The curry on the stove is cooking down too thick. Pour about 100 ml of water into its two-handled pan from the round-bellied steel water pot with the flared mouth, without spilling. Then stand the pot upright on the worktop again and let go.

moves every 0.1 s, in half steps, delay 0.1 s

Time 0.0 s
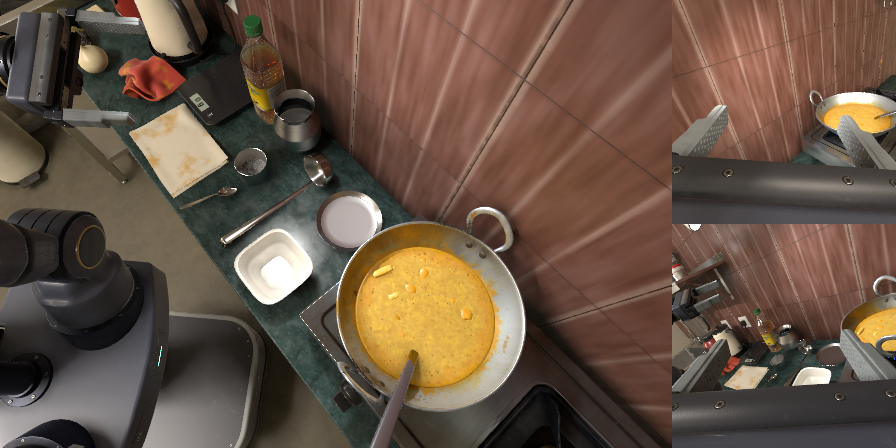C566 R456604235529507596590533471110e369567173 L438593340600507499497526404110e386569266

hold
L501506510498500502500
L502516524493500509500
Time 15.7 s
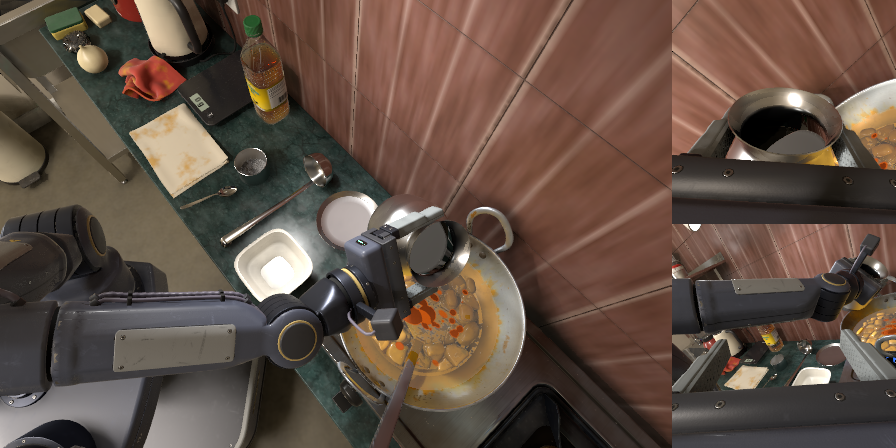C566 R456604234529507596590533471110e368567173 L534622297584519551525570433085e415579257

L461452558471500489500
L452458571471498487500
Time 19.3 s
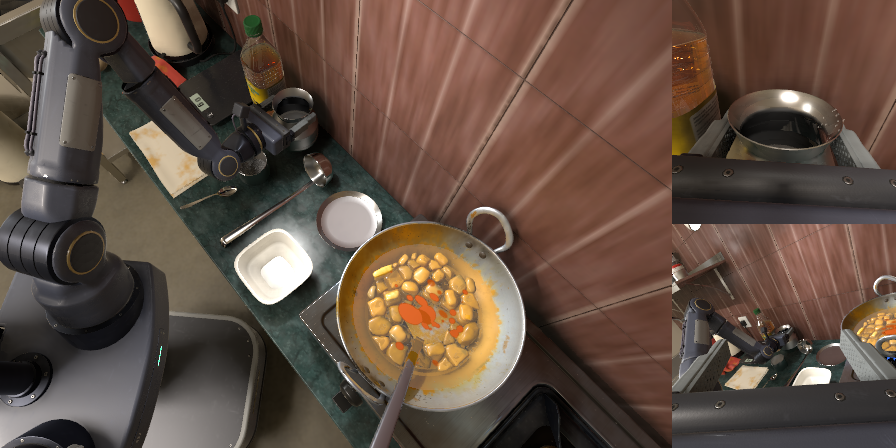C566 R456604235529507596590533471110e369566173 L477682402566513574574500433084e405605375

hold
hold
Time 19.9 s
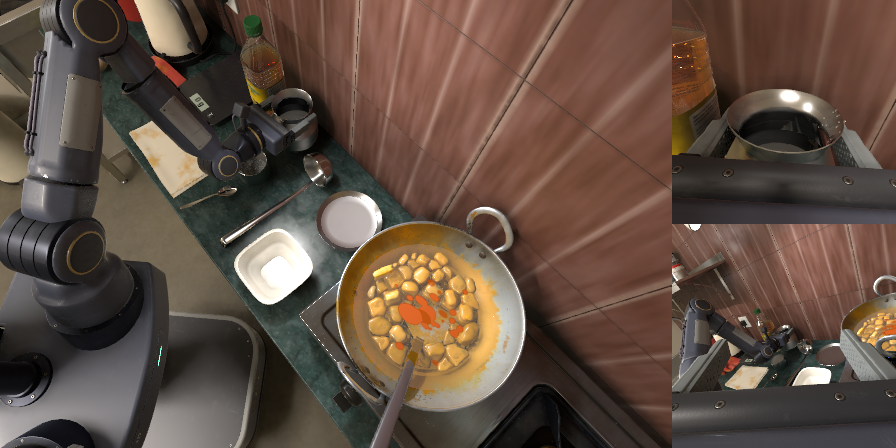C566 R456604235529507596590533471110e369567173 L477683402566514574574500433094e405605375

hold
hold
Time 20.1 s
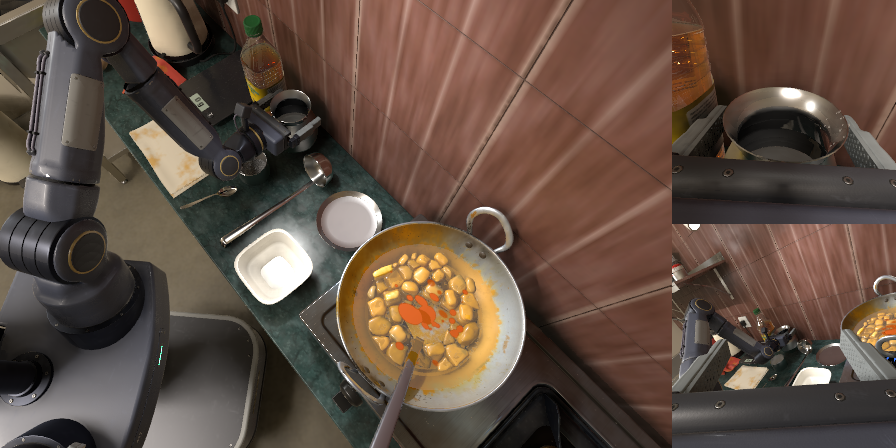C566 R456604235529507596590533471110e369567173 L477683402566515574574500433110e406605376

L491496493
L485494485
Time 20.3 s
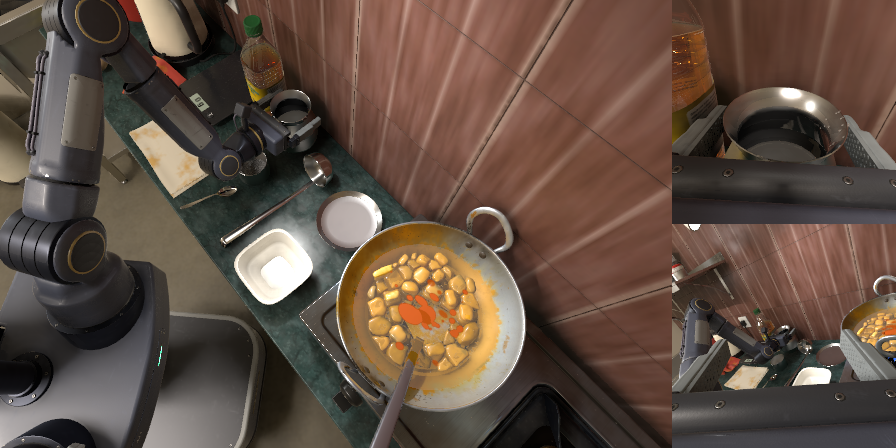C566 R456604235529507596590533471110e369567173 L477683402566515574574500433110e405605376

L473490470
L460482455
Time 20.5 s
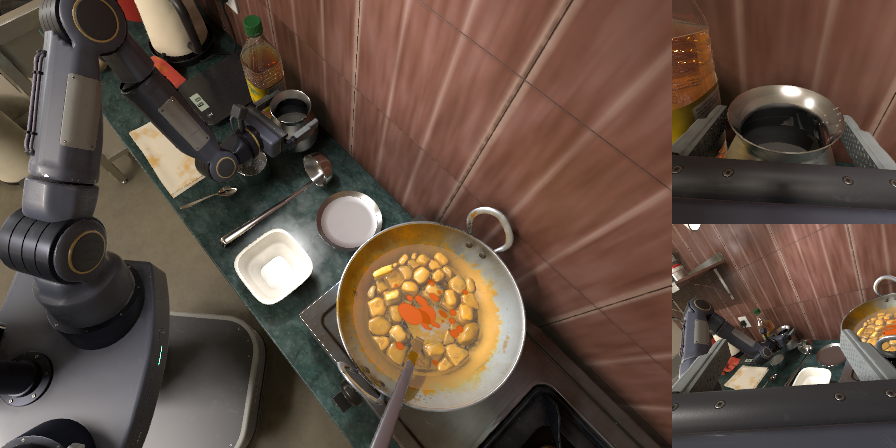C566 R456604235529507596590533471110e369567173 L475683400566515574574500433110e405605375

L449470444
L442460437
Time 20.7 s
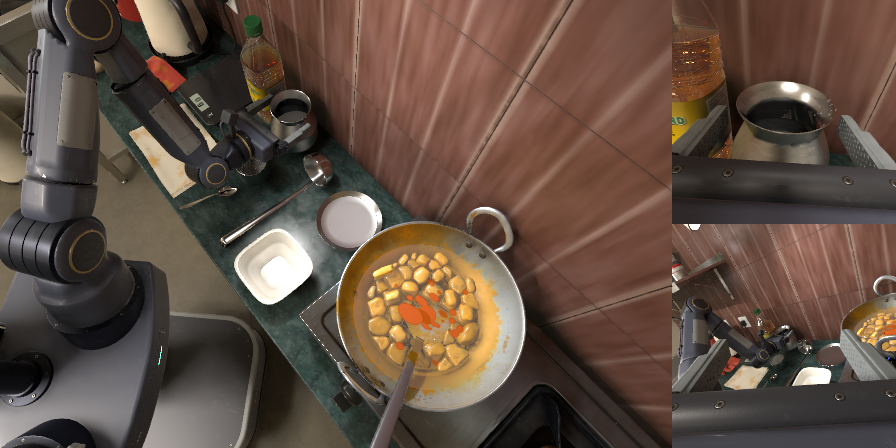C566 R456604235529507596590533471110e369567173 L470681395566515574574500433110e404603375

L447452443
L453444450
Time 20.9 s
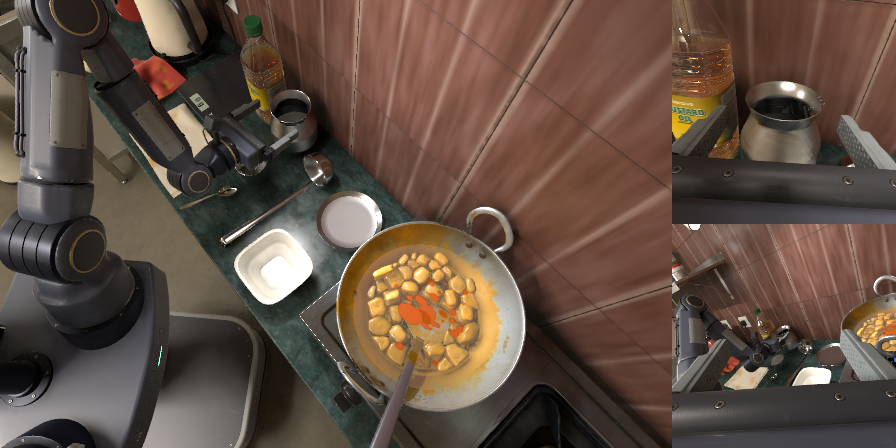C566 R456604235529507596590533471110e369567173 L464676388566515573574500433110e402599372

L467448463
L478462476
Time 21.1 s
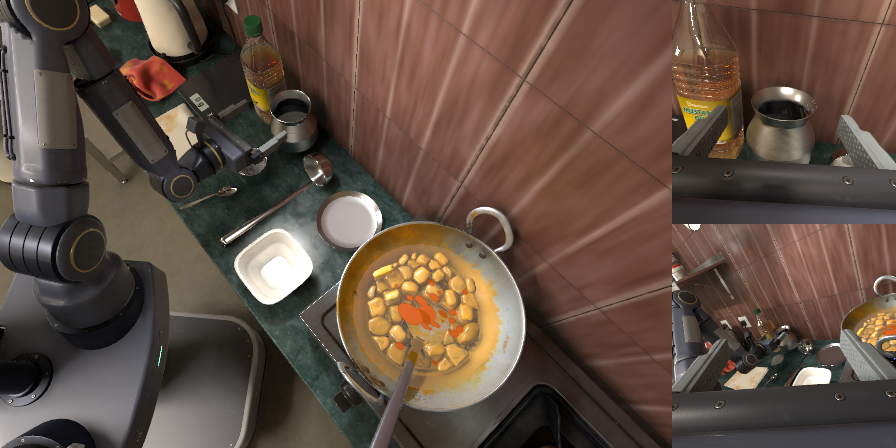C566 R456604235529507596590533471110e369567173 L460670383566515573574500433110e400593368

L489478489
hold
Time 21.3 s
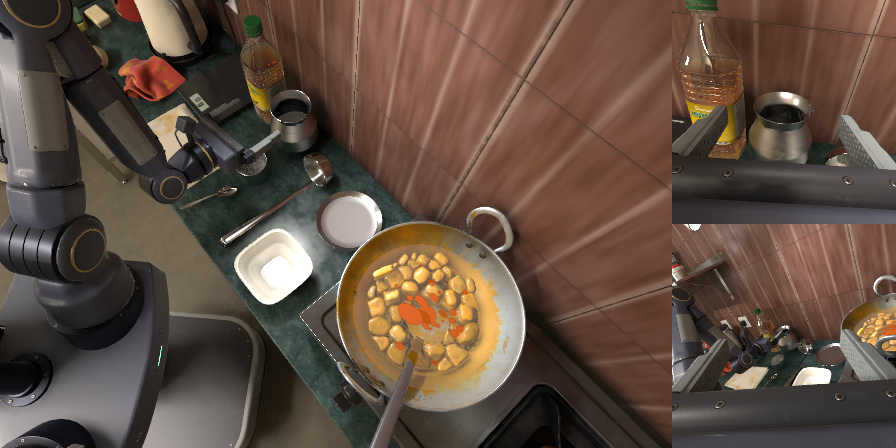C566 R456604235529507596590533471110e369567173 L458667381566515574574500433110e398588364

hold
hold
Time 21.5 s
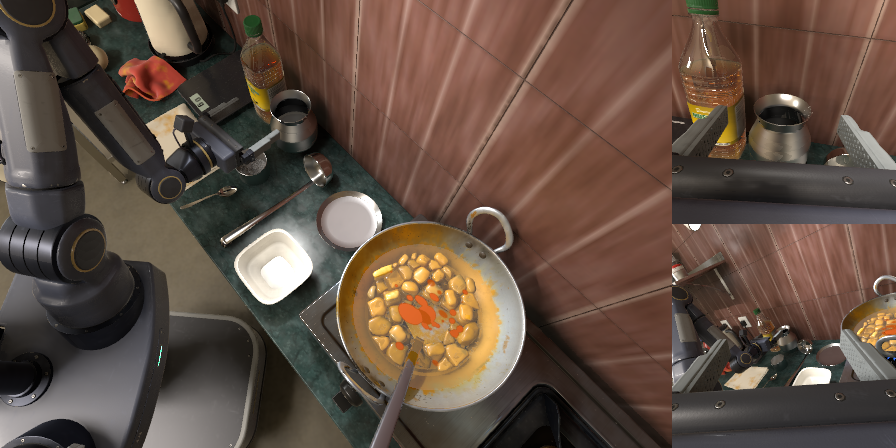C566 R456604235529507596590533471110e369567173 L458666381566515574574500433110e398586363

hold
L498498498
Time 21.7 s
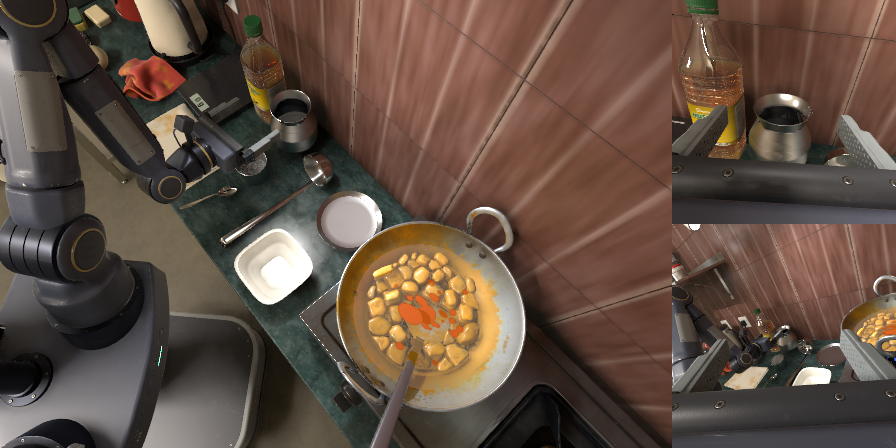C566 R456604235529507596590533471110e369567173 L458666381566515574574500433110e398586363

L500498496
hold
